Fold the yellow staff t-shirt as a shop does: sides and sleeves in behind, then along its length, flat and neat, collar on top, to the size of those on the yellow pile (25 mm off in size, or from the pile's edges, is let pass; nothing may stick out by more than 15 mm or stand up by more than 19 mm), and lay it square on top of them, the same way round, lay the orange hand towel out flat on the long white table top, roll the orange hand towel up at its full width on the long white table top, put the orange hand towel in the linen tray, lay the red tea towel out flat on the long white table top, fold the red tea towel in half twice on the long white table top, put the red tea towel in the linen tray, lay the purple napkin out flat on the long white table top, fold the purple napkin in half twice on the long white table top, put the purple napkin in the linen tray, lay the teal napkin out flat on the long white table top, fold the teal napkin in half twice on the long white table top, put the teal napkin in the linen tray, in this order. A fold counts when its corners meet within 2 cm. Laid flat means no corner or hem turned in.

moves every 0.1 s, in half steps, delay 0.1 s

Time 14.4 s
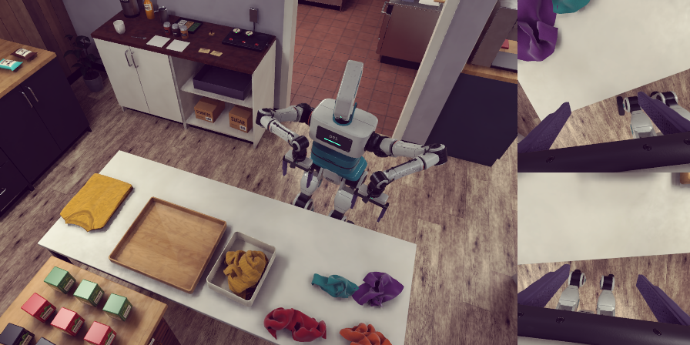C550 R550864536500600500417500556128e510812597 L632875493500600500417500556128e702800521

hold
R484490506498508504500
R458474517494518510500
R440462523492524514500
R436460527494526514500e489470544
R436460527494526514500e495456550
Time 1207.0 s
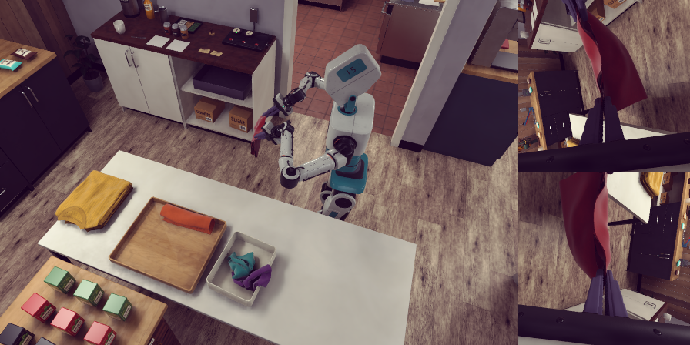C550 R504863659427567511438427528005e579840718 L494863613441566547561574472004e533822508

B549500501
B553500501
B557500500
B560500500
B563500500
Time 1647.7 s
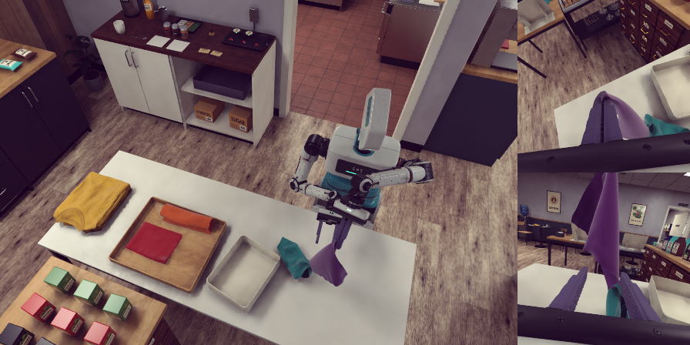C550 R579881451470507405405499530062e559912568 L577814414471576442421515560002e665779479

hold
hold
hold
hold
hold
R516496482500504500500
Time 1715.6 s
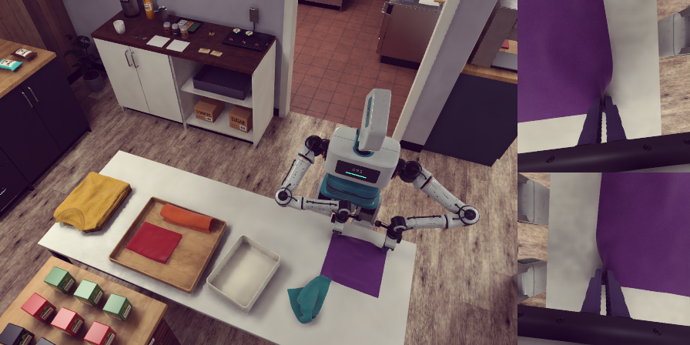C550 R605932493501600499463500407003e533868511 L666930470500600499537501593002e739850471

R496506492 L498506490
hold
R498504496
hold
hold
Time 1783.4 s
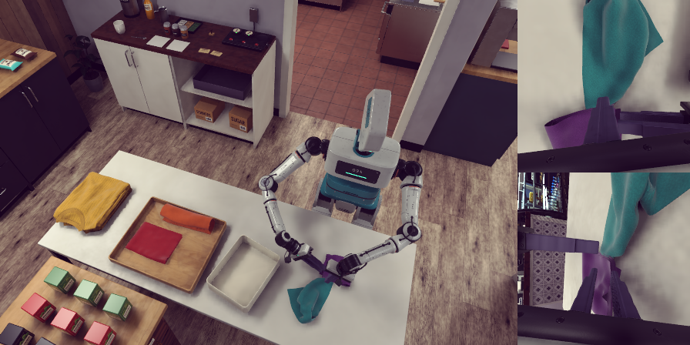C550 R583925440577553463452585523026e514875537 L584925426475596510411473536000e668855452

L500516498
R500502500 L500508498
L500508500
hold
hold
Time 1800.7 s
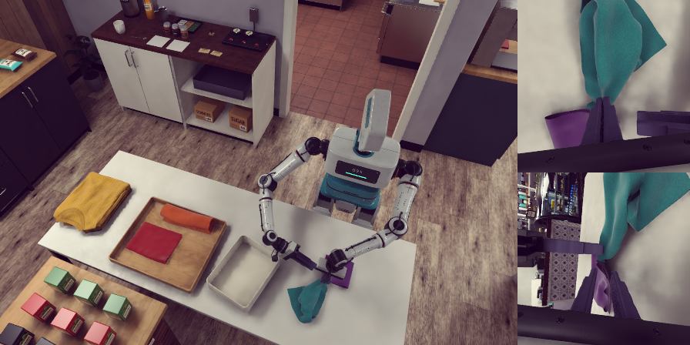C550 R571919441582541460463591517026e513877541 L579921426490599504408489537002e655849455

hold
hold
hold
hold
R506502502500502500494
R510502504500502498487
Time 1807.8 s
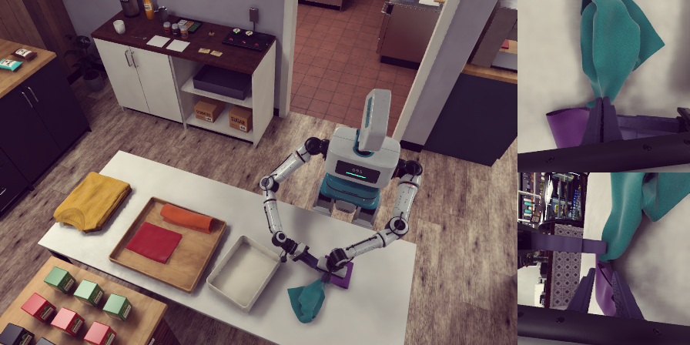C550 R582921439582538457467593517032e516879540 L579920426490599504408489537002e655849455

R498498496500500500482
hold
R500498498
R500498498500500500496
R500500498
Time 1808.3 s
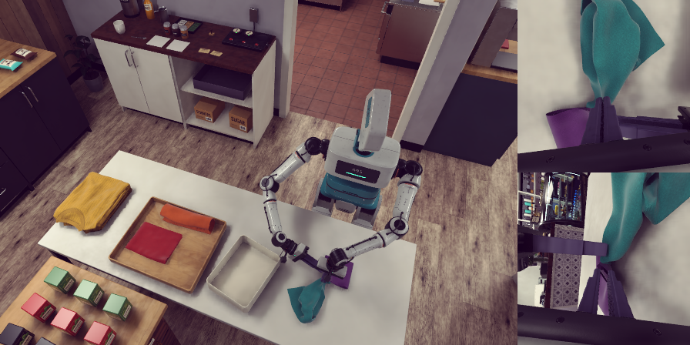C550 R582920438582538457467593517010e516879540 L579920426490599504408489537002e655849455

hold
hold
hold
R500500500500500500497
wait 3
R500500500500500500495
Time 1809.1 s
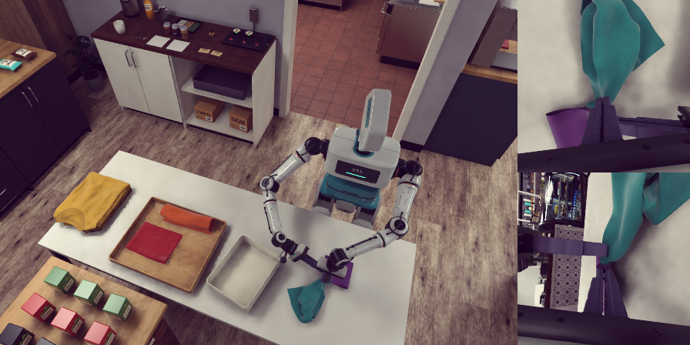C550 R582920438582538457467593517004e516879540 L579920426490599504408489537002e655849455

hold
hold
hold
R500500498 L498504500
L498508498
R500498496 L496512498
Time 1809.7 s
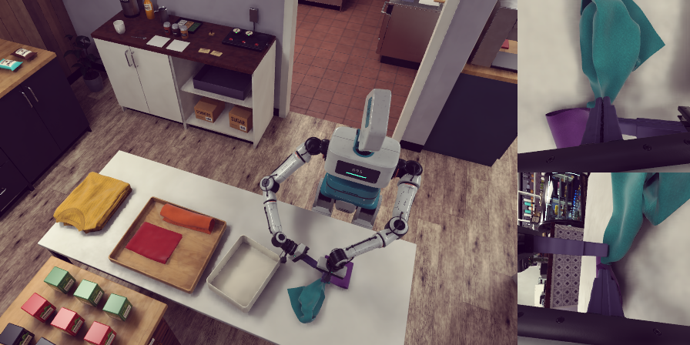C550 R582920438582538457467593517000e516879540 L579921426490599504408489537002e654849455

R502498496 L498512498
L498510500
R502500498 L496510500
R502500496 L496510500
R502500496 L498510500
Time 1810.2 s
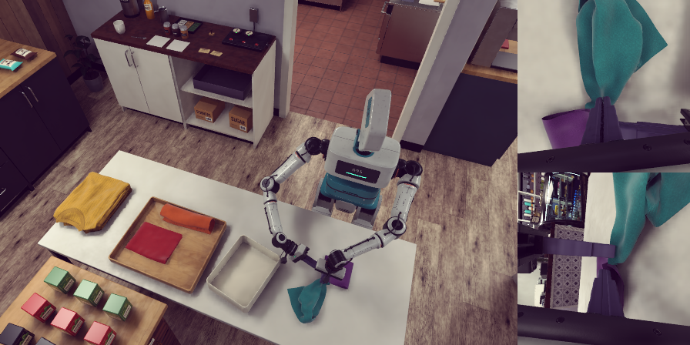C550 R583920437582538457467593517000e516879539 L578924426490599504408489537002e653850456

R502500496 L498510498
L498510498
R500500496 L498510500
R500500496 L498510500
R502500496 L498510500
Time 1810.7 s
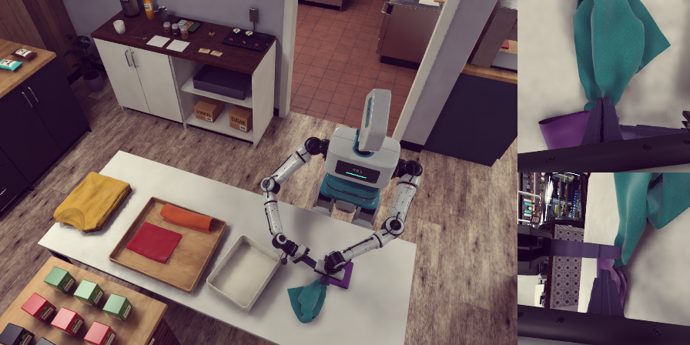C550 R583920436582538457467593517000e517879538 L578927426490599504408489537002e651852457

R502502496 L498510498
hold
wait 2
L500500500
hold
R494498502500500502514
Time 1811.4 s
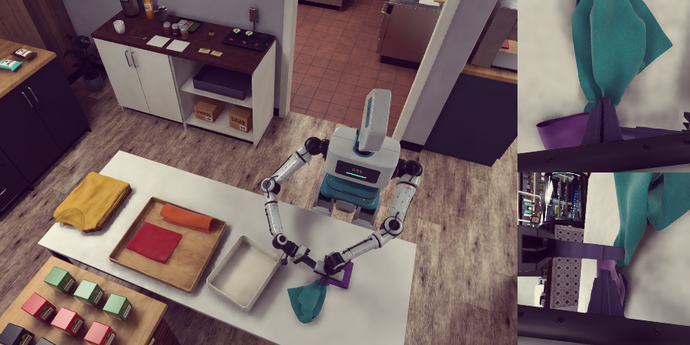C550 R583920435582538457467593517000e517879537 L577928426490599504408489537002e651852457

R484492502502500504507
R476488502504500506509
R474488504504500508500
R474488506504500510504
R474490506506500508500
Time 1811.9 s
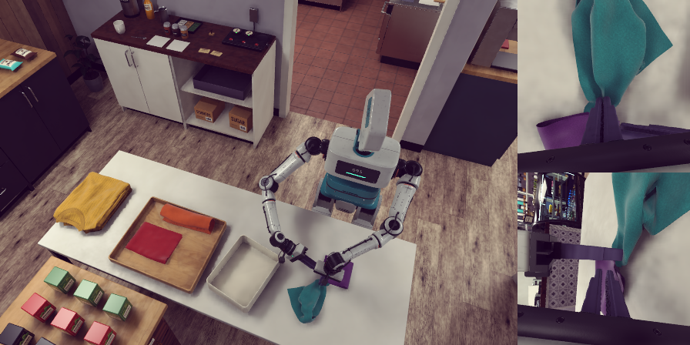C550 R577918436579544458461590520013e514875538 L577928426490599504408489537002e651852457

R476490502506500508503
R480490502504500510500
R482488500504498510504
R482492500506498510500
R480490500506500510503
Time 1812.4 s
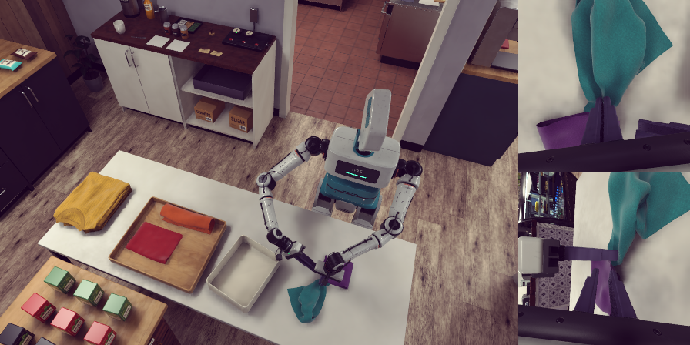C550 R572915437575553461453585525020e511869537 L577928426490599504408489537002e651852457

R480490502504500510500
R480490502504500510503
R480490500506500510500
R486492500504500508500
R494496500
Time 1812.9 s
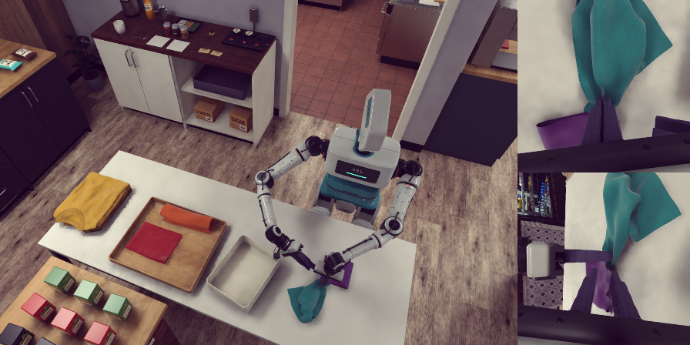C550 R566912437570561463446579528026e509864536 L577928426490599504408489537002e651852457

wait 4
R502500500
hold
hold
hold
R506510500500498498500e502500496
R512522500498498496500
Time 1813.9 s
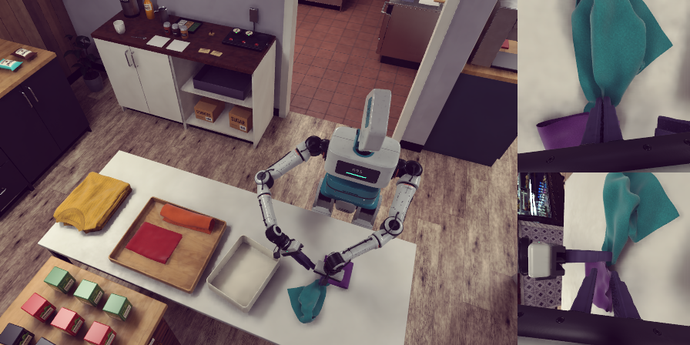C550 R567913437570561463446579528026e509864536 L577928426490599504408489537002e651852457

R514526500496498494500
R514524502496498492500
R514524500498498494500
R514524500498498494500
R514524500496498494500
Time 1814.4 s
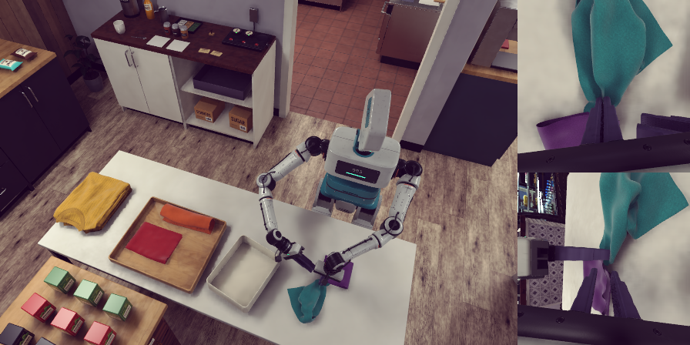C550 R571920437575555463450583524026e512870536 L577928426490599504408489537002e651852457

R514524502496498494500
R514526502
R516528500502500496503
R518526500
R518520500
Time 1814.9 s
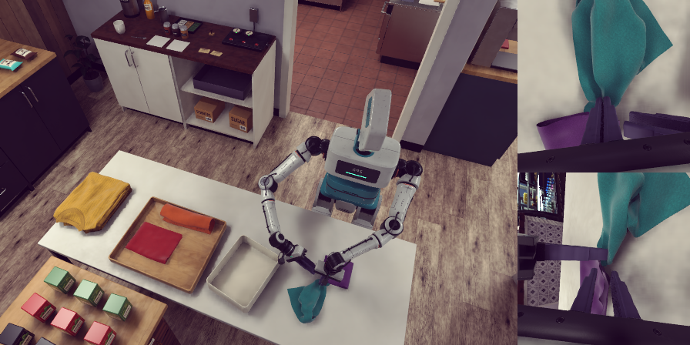C550 R575925437575556464449583524026e514872534 L577928426490599504408489537002e651852457

R516506496
R512500496498500496497
R510498496
R510498496500500498493
R510500496
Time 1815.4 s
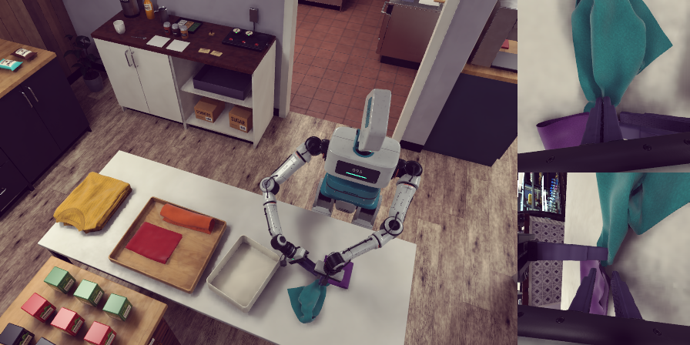C550 R578926436576553463452585523024e516875533 L577928426490599504408489537002e651852457

R510500498500500500496
R508498498498500498500
R504494500496500494500
R502492500496500492500
R502492500496500492500
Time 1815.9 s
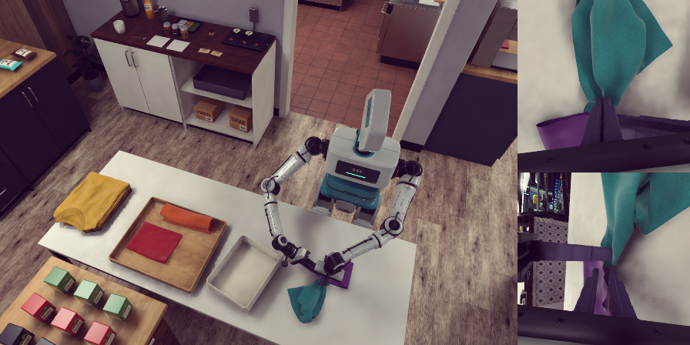C550 R580925435578549462455587521020e517876534 L577928426490599504408489537002e651852457

R502494498498500494500
R500500500500500498503
hold
hold
R500500500500500500495
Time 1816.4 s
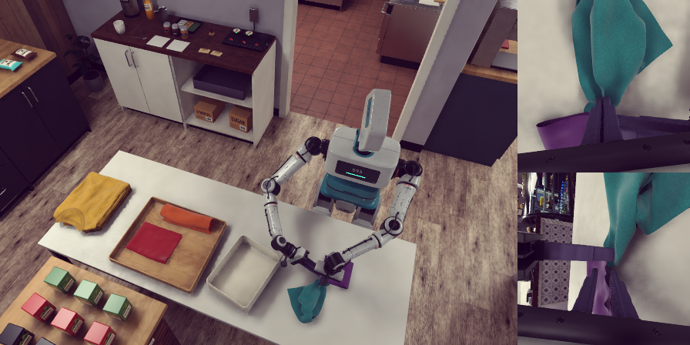C550 R580924435580547462458588520023e517877534 L577928426490599504408489537002e651852457

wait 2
R502502500
R502504500500500500490
R504504500500500500496
R504504498500500500497
R502504500
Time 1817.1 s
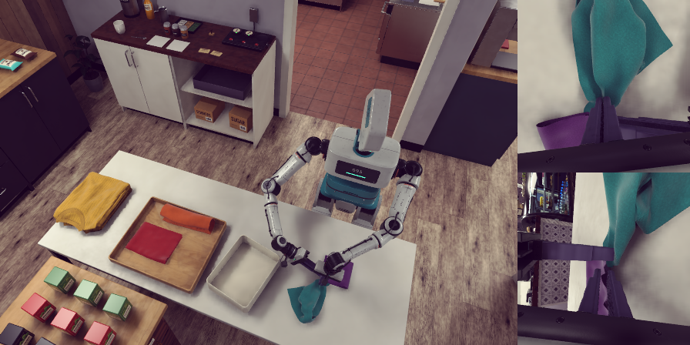C550 R581925435580547462458588520013e518877534 L577928426490599504408489537002e651852457

R500504500500500500495
R498502500
R498502500
hold
hold
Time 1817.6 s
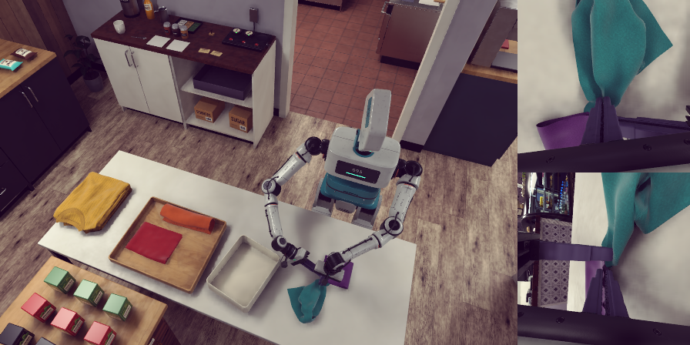C550 R581926435580547462458588520006e518878534 L577928426490599504408489537002e651852457

R500500500500500500497
hold
hold
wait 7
R502492498498500496500
R504484498496500494500
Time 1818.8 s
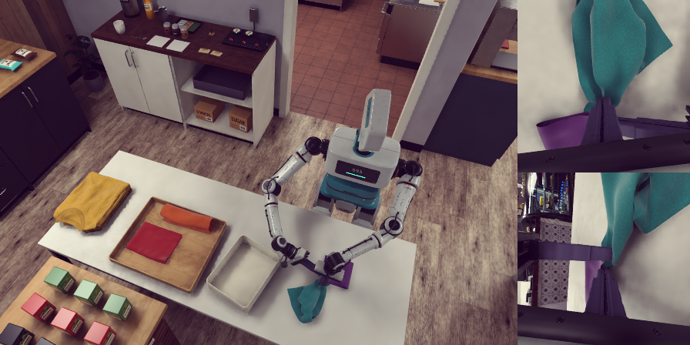C550 R581925435580547462458589520002e518878534 L577928426490599504408489537002e651852457

R506480496496500492500
R506482496496500492500e500500498
R506486496498500492500
R502486494498500494500
R504486494498500494500
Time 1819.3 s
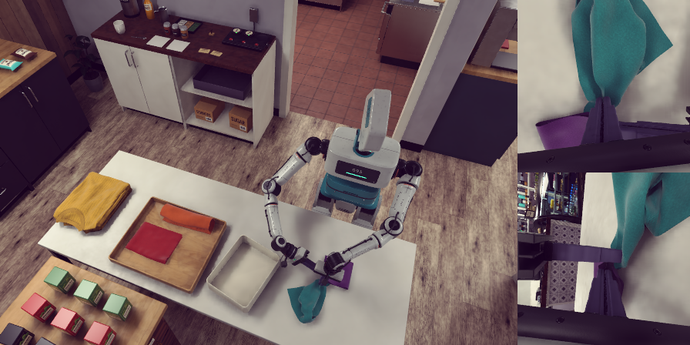C550 R582921434583540460464592517002e518878534 L577928426490599504408489537002e651852457

R504486496498500494500
R504486496496500494500
R502488496496500494500
R502494498
hold
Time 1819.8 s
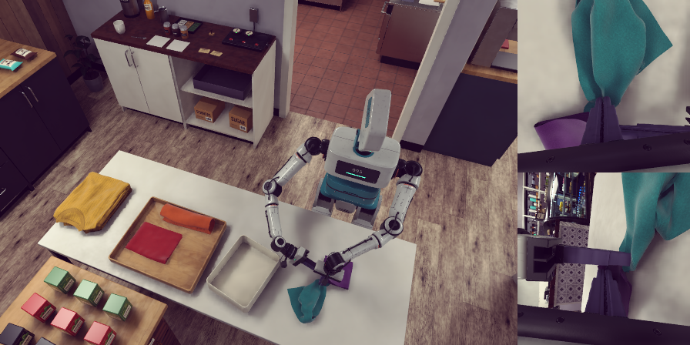C550 R583917433585534459469594514002e519879534 L577928426490599504408489537002e651852457

hold
hold
hold
hold
R498500500
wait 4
R496506498
R492512496502500502500
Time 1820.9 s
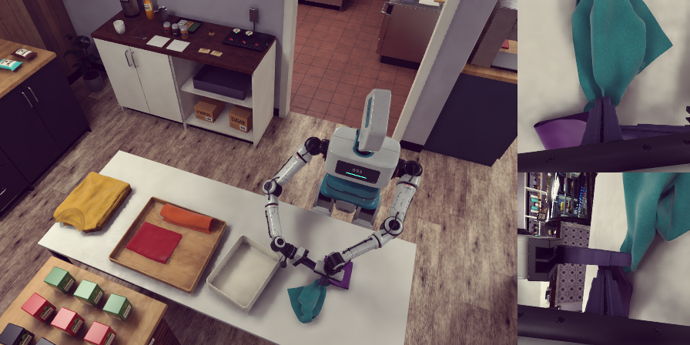C550 R582917433585534459469594514002e519879533 L577928426490599504408489537002e651852457

R492514496
R494514496502500502500
R496514498
R496512498500500502500
R496510500
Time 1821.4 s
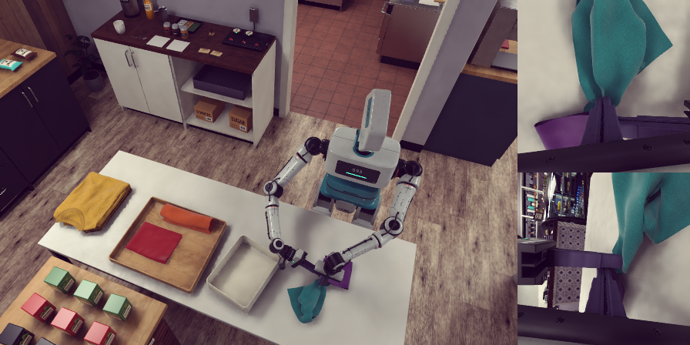C550 R581921432584536460468593515002e521880532 L577928426490599504408489537002e651852457

R496508500500500502500
R496508500
R496508500502500502500
R498506500
hold
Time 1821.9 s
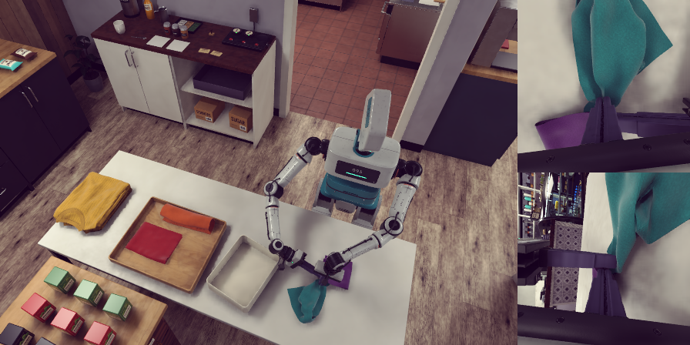C550 R580923432584538460466593516002e521880532 L577928426490599504408489537002e651852457

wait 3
R500500500500502500514
R500500500500504500510
R500500500500506500500
R498500500500506500512
R490496504500502502500
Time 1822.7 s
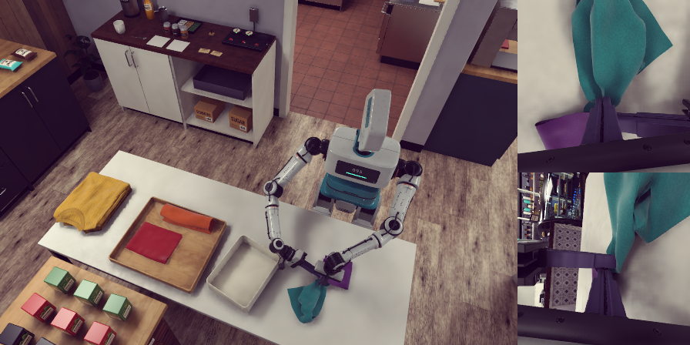C550 R580923432582538457467593517014e520880534 L577928426490599504408489537002e651852457

R482494508500500504504
R480492508502500504500
R480492508502500504500
R480486510504500508500
R484480514506500512504
